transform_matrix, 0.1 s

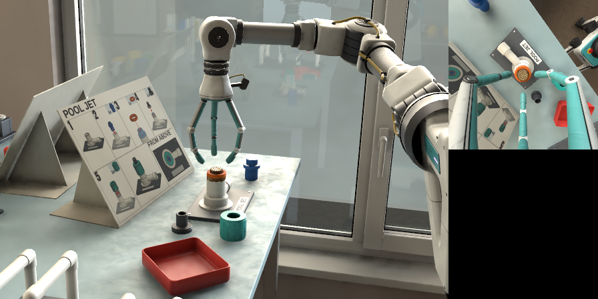R 509 -458 139, 0 0 -100, -18 98 0, 59, tips 0 -36 199, 31 18 199, -31 18 200. Base. Camera 334 989 638, 10 -94 -31, -99 -11 2
matrix: -0.984 -0.178 0.000 0.509 -0.178 0.984 0.005 -0.458 0.000 0.005 -1.000 0.139; gripper: 0.059; thumb: 0.000 -0.036 0.199; index: 0.031 0.018 0.199; middle: -0.031 0.018 0.200
base: 0.000 0.000 0.000

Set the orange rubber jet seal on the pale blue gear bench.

matrix: -0.984 -0.178 -0.003 0.506 -0.178 0.984 0.001 -0.463 0.003 0.002 -1.000 0.121; gripper: 0.060; index: 0.032 0.018 0.199
